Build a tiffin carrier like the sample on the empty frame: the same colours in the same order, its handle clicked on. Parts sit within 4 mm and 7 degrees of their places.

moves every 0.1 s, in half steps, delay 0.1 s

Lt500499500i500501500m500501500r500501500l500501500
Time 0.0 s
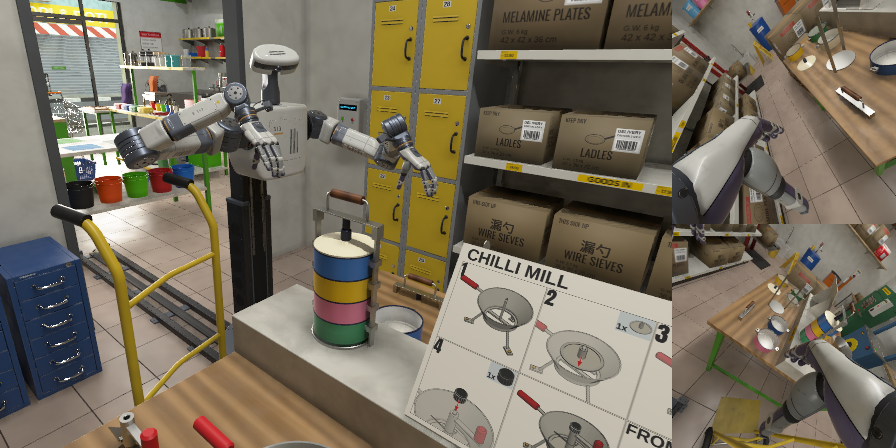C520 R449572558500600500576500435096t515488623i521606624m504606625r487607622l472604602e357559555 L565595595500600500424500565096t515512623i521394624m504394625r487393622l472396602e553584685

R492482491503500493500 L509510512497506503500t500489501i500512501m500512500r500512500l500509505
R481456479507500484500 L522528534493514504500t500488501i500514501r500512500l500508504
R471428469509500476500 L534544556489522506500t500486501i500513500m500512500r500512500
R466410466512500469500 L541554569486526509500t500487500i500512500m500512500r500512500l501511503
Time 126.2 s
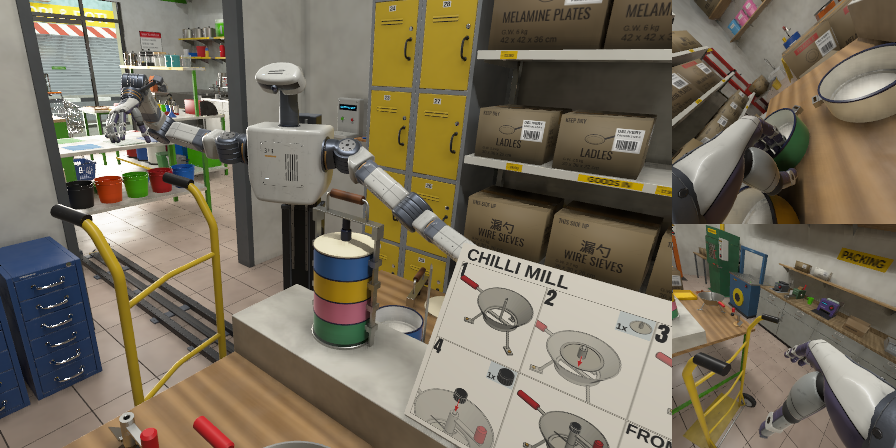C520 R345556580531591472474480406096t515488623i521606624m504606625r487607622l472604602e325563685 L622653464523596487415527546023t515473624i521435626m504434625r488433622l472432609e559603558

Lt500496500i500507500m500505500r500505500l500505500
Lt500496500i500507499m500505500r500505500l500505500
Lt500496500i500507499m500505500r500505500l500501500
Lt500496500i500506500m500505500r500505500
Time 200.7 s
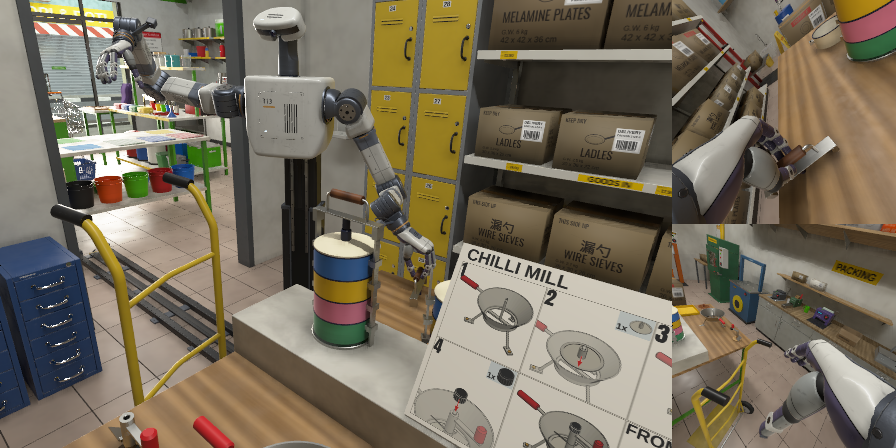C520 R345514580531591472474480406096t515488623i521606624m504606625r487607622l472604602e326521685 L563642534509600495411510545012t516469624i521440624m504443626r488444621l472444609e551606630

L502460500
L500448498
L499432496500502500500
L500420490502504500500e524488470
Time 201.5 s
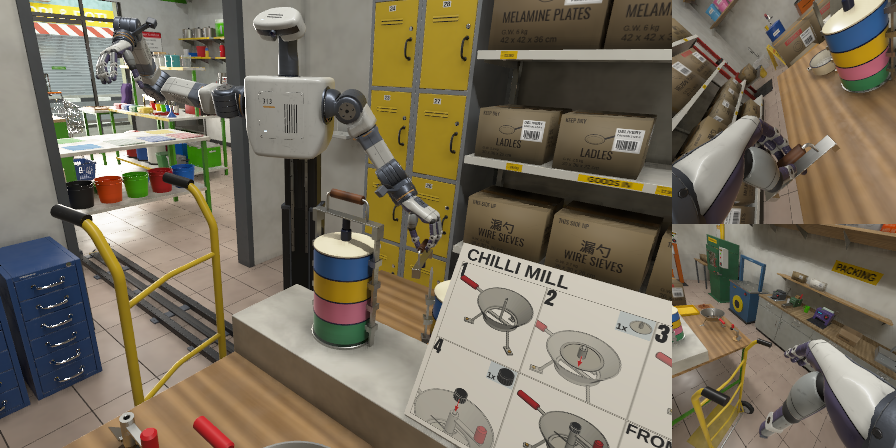C520 R345514580531591472474480406096t515488623i521606624m504606625r487607622l472604602e326521685 L563613527508600494420510559012t516468624i521440625m504443626r488444621l472444609e561601618

L503406440500536500500
L502410434500536500500
L505418427500534500500
L506424421498534500500
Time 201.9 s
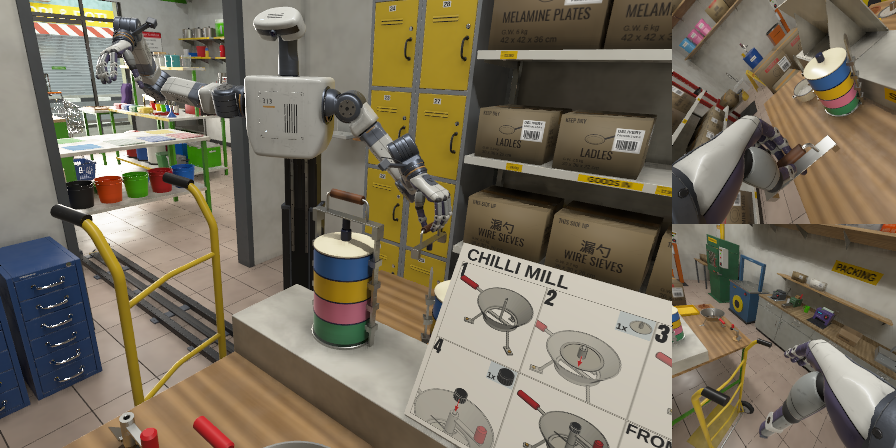C520 R345514580531591472474480406096t515488623i521606624m504606625r487607622l472604602e326521685 L564597515507600493435510575012t516468624i521440625m504443626r488444621l472444609e566594608

L506434415498532500500
L505436411498532500500
L505438409500532500500t498479493r500501500
L505440407498534500500
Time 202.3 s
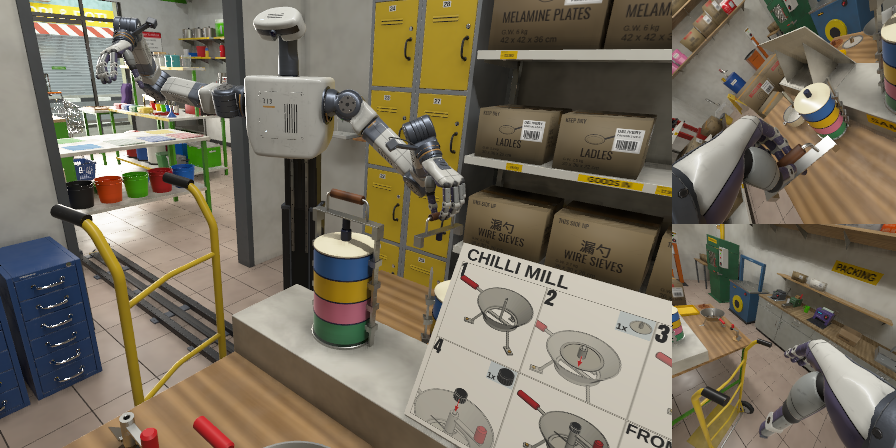C520 R345514580531591472474480406096t515488623i521606624m504606625r487607622l472604602e326521685 L565583498505600491454510588012t516468624i521440625m504443626r488444621l472444609e570584592

L506448405498534500500
L506460405498534500500
L505476407498532500500
L505490407498532500500
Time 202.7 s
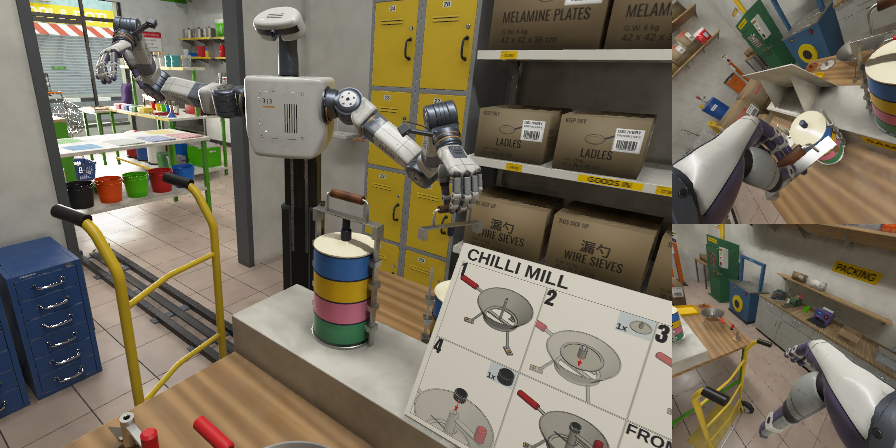C520 R345514580531591472474480406096t515488623i521606624m504606625r487607622l472604602e326521685 L566572476502600491479509597012t516469624i521440625m504443626r487444621l472444609e568571573

L503500407498532500500
L503504409498532500500
L503508409498532498500
L505508409498532498500
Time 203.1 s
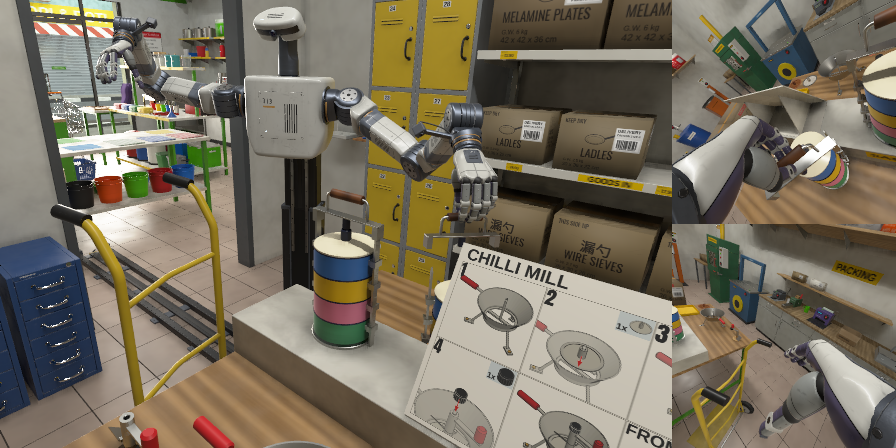C520 R345514580531591472474480406096t515488623i521606624m504606625r487607622l472604602e326521685 L567572457499600490502510600012t516469624i521440625m504443626r487444621l472444609e560561559

L502506422498526498500
L500504434498522498500
L498504462500514498500
hold
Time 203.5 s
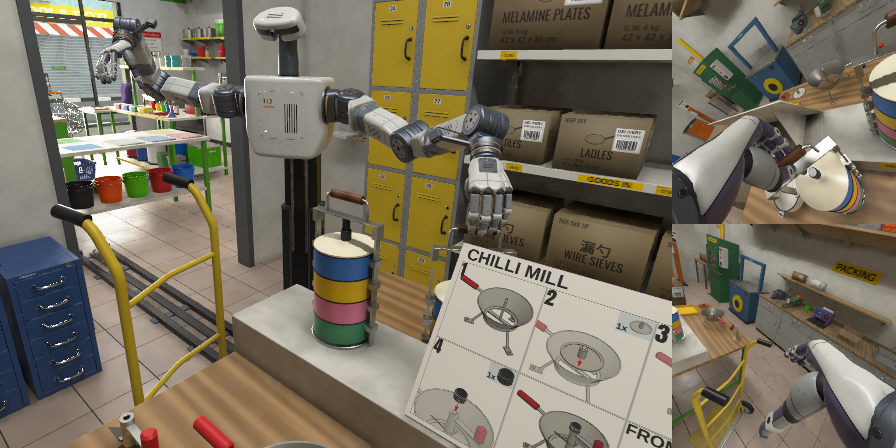C520 R345514580531591472474480406096t515488623i521606624m504606625r487607622l472604602e326521685 L568573444497599490518510598012t516469624i521440625m504443626r487444621l472444609e550544548

L497502497
hold
hold
L499510494506502499500t498479493i499509497m500511495
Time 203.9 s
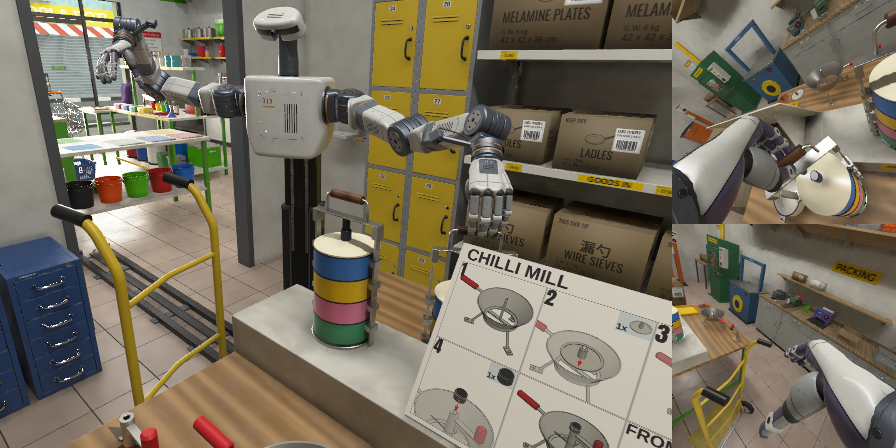C520 R345514580531591472474480406096t515488623i521606624m504606625r487607622l472604602e326521685 L567573444498599490518510598012t516469624i521440625m504443626r487444621l472444609e550544547

L497516495510506498500
L494518499508506498500
L495516503503504497500
L498518502
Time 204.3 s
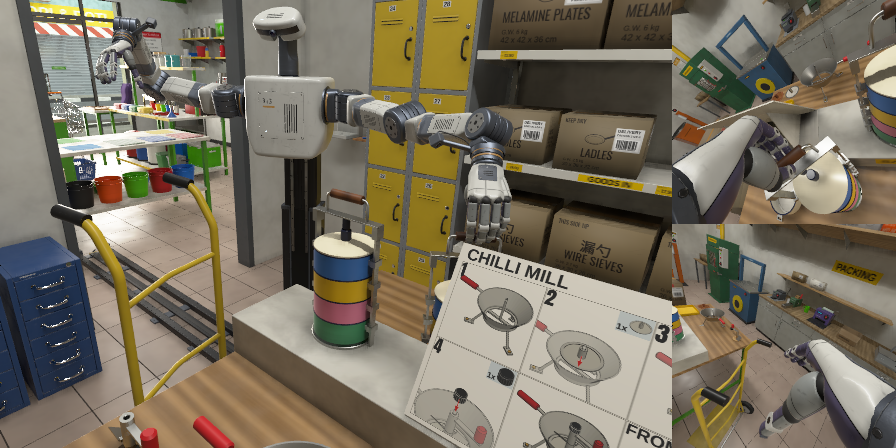C520 R344514580531591472474480406096t515488623i521606624m504606625r487607622l472604602e326521685 L567577444499600495521505598012t515469624i521440625m503443626r487444621l472444609e546535545

L500518502m502512494
L502520500
L500520500
L498518498
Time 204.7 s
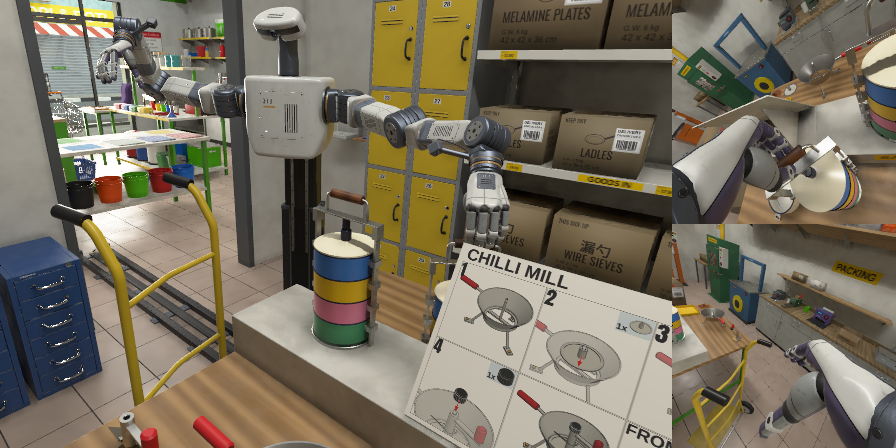C520 R345514580531591472474480406096t515488623i521606624m504606625r487607622l472604602e326521685 L567581444499600495522505597012t515469624i521441625m505443626r487444621l472444609e546538545

Re502500500 L498518500502500500500e488468492
L498516500e490476492
L498518502e498506500
L500518502
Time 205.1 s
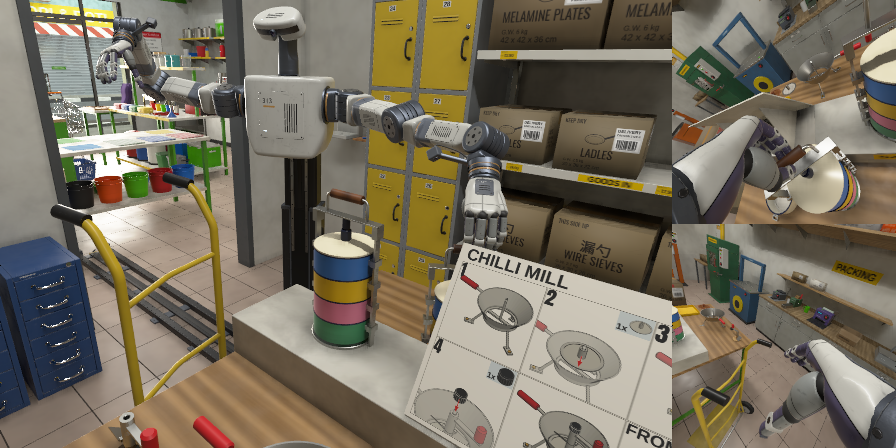C520 R344514581531591472474480406096t515488623i521606624m504606625r487607622l472604602e326521685 L567583444500600495522505598012t515469624i521441625m505443626r487444621l472444609e545535544

hold
L500510500
L500504500
L500500500
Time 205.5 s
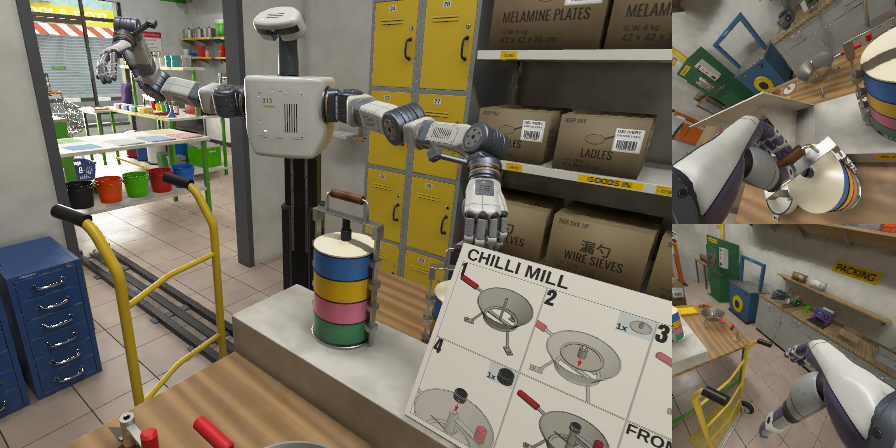C520 R345514580531591472474480406096t515488623i521606624m504606625r487607622l472604602e326521685 L567583444500600495522505598012t515469624i521441625m505443626r487444621l472444609e545536544

L500496500
hold
hold
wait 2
L500478502e495474497
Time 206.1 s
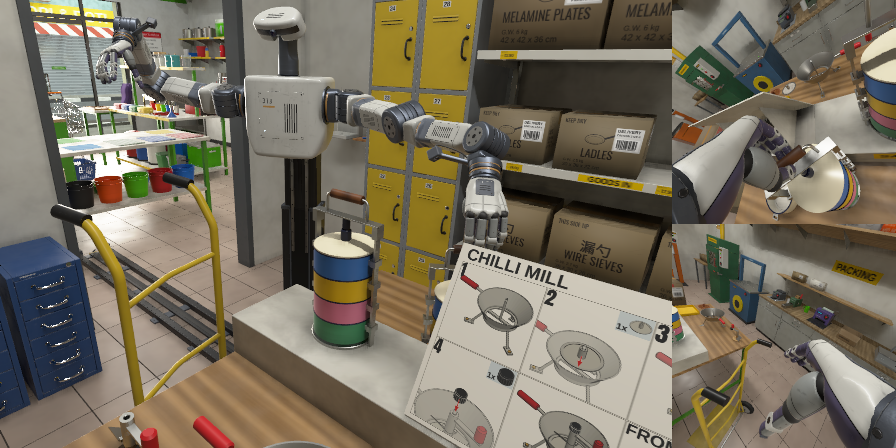C520 R345514580531591472474480406096t515488623i521606624m504606625r487607622l472604602e326521685 L567583443499600496522504598012t515469624i521441625m505443626r487444621l472444609e545534544

L500460502e504486499
L498446500498500500500e500482502
L499458504e507500503
L498474502e505504503
